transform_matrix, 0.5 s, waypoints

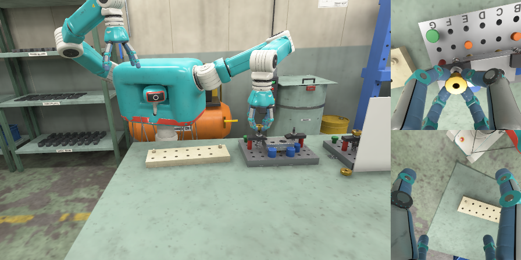R 352 40 320, 0 0 -100, 0 100 0, 126, tips 0 -73 123, 72 0 123, 0 72 123, -72 0 123. L 292 529 110, 0 0 -100, -83 56 0, 23, tips 0 19 123, 19 0 123, 0 -18 123, -18 0 123. Base. Camera 1062 601 395, -87 -35 -36, -36 93 -4
right matrix: -1.000 0.000 -0.002 0.352 0.000 1.000 0.000 0.040 0.002 0.000 -1.000 0.320; gripper: 0.126; thumb: 0.000 -0.073 0.123; index: 0.072 0.000 0.123; middle: 0.000 0.072 0.123; ring: -0.072 0.000 0.123
left matrix: -0.557 -0.830 0.000 0.292 -0.830 0.557 -0.001 0.529 0.001 0.000 -1.000 0.110; gripper: 0.023; thumb: 0.000 0.019 0.123; index: 0.019 0.000 0.123; middle: 0.000 -0.018 0.123; ring: -0.018 0.000 0.123
base: 0.000 0.000 0.000

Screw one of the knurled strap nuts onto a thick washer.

right matrix: -1.000 0.000 -0.001 0.352 0.000 1.000 0.000 0.040 0.001 0.000 -1.000 0.320
left matrix: -0.557 -0.830 -0.001 0.292 -0.830 0.557 0.000 0.529 0.001 0.000 -1.000 0.106; gripper: 0.008; thumb: 0.000 0.006 0.116; index: -0.002 0.000 0.112; middle: 0.000 0.003 0.111; ring: 0.003 0.000 0.112
